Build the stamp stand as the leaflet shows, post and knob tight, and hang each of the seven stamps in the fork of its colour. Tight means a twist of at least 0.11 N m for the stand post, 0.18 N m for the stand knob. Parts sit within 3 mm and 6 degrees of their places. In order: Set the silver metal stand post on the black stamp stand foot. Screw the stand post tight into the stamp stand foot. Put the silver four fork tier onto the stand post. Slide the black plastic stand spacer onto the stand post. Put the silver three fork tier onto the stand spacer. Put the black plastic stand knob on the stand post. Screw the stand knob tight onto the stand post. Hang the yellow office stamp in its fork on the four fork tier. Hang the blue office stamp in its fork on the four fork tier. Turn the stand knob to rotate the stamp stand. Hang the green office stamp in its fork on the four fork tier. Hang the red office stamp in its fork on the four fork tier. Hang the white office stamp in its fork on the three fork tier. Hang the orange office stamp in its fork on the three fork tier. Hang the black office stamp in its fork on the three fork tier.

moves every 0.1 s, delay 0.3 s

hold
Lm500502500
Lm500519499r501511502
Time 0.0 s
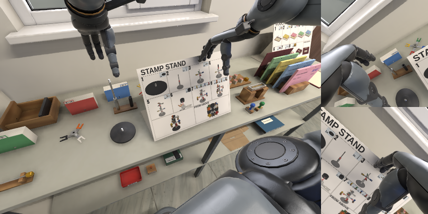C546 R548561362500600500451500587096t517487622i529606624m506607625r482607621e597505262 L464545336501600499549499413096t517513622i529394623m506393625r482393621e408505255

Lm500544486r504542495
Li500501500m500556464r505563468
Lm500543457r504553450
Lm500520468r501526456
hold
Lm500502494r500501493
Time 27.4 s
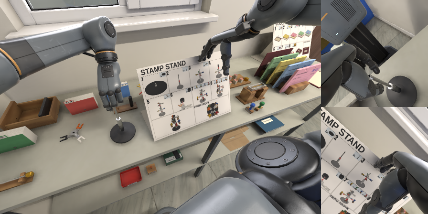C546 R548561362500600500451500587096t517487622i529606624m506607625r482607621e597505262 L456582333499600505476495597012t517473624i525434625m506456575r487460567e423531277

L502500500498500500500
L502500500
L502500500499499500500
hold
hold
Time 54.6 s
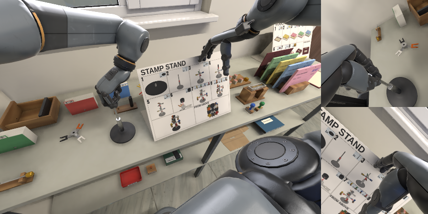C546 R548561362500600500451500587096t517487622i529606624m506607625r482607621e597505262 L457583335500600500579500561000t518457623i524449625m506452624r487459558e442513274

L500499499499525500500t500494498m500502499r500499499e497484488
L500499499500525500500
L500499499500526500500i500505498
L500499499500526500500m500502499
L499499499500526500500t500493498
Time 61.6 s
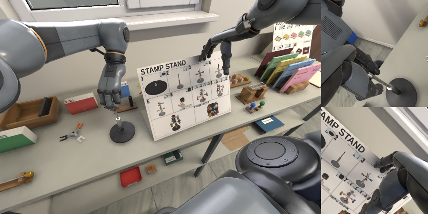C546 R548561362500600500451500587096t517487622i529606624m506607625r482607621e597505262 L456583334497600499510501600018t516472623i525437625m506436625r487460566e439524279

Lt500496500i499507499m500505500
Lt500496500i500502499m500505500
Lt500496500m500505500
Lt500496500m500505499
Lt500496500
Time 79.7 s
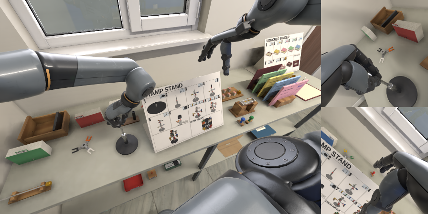C546 R548561362500600500451500587096t517487622i529606624m506607625r482607621e597505262 L458611334501600499600499510000t518457622i524450624m506444624r486458557e430526278

L500499498501530500500e486483488
L499499498501529499500
L499499499500529499500
L499500499500529500500
L499499499501529500500
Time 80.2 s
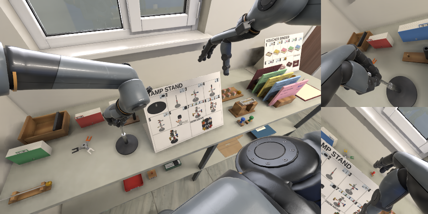C546 R548561362500600500451500587096t517487622i529606624m506607625r482607621e597505262 L458611333500600499589499455000t518456622i524450624m506445624r486458557e424518273

L499499499501529499500t501495498i500504499
L499500499500529499500t501493498i500505499
L499499499500529500500
L499499500500529500500t500495498i500504498m500501499e481498485
L499500500500529499500t500496498i500504498
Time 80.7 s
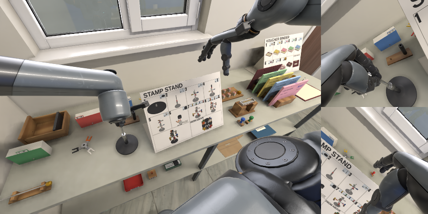C546 R548561362500600500451500587096t517487622i529606624m506607625r482607621e597505262 L458611333501600499552499415000t517457622i524450624m506446623r486458557e413514266

L499500500500529499500t500495498
L499499500500529499500t501493498i500504498m500502499
L499500499500529500500t501495499i500504499m500501500
L499500500500525500500t501494498m500502499
L500499500500518499500i500505498
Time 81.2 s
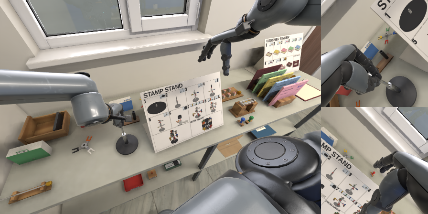C546 R548561362500600500451500587096t517487622i529606624m506607625r482607621e597505262 L458611332500600499499499400000t517457622i524451624m506446623r486458557e402515258

L500499500500510499500t500496499i500504499m500501500
hold
L501499500500501500500
hold
L501500500t500494498i500505498m500501499
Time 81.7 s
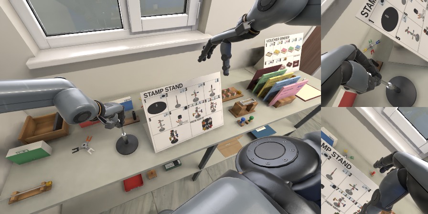C546 R548561362500600500451500587096t517487622i529606624m506607625r482607621e597505262 L457611332500600499465499406000t518457622i524450625m506447623r486458557e394521253

Lt500493498i500506498m500502499
Lt500497499i500501500m500499500r500500501
Lt500507500i501490502m500492501r500501505
Lt500516501i502484501m500486501r500502507
Lt500517501i502483501m500486502r500501506
Li501485499m500488501r500501505
Li501493498m500496500r500501504
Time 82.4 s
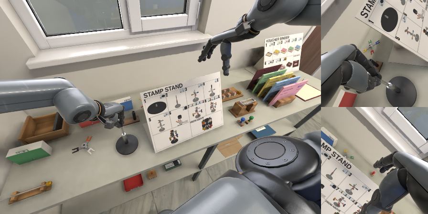C546 R548561362500600500451500587096t517487622i529606624m506607625r482607621e597505262 L457611332500600499465499406000t517458623i524450625m506446623r487458558e394521253

Li500498499
Lm500501500
Lm500501500
hold
L500500500501500500500
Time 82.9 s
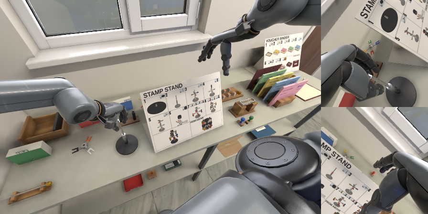C546 R548561362500600500451500587096t517487622i529606624m506607625r482607621e597505262 L457611332500600499465499406027t517475624i525432625m506431625r487460567e394521253

L500500501
L501500501500492500500
L502500500500482500500
L502500500500472500500
L502500501500463500500
L502499502500457500500
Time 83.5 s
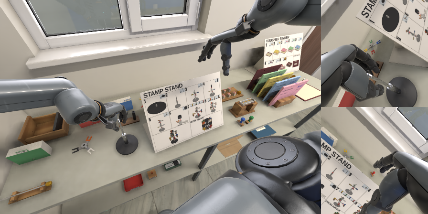C546 R548561362500600500451500587096t517487622i529606624m506607625r482607621e597505262 L458611332500600499470499405027t517475624i525432625m506432625r487460567e396520254

L501499502500455501500
L501499502500454501500
L502500502500454501500
L502500501500455501500
L501500501500455501500
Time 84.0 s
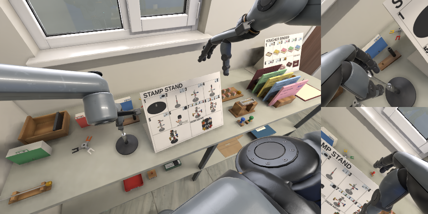C546 R548561362500600500451500587096t517487622i529606624m506607625r482607621e597505262 L458611333502600499538499407027t517475624i525432625m506432625r487460567e409514263

L500500502499455500500
L500500502499455500500
L500501501500455500500
L500500501500456500500
L499500501499456500500
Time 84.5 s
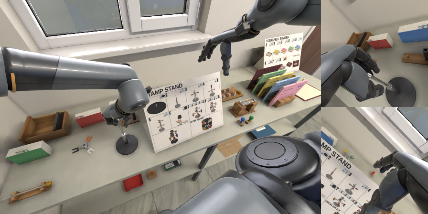C546 R548561362500600500451500587096t517487622i529606624m506607625r482607621e597505262 L458611334501600501595499469027t517475624i525432625m506432625r487460567e424520274

L498500501500455500500
L498501501500456500500
L498501501500456499500
L498500500500456499500
L497500500500456500500
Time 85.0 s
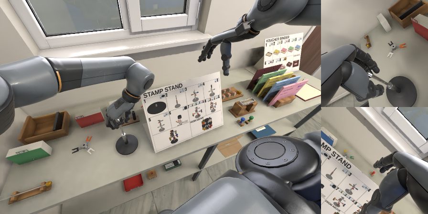C546 R548561362500600500451500587096t517487622i529606624m506607625r482607621e597505262 L457611334500600501585499552027t517475624i525432625m506432625r487460567e433533280

L497501500500456500500
L498500499500455500500
L497500499500455500500
L497500498500456500500
L498500498500456499500e462500488
